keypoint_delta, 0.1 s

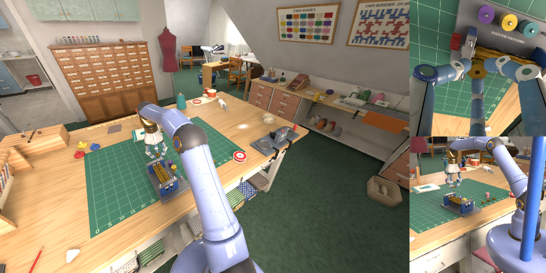R -247 542 580, 0 100 0, 37 0 -93, 20, tips 0 -18 146, 16 9 146, -16 9 147. Camera 690, 0 60 80, 100 0 0

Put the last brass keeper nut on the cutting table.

R535501511509501488490501513t500512494i485493493m517489490
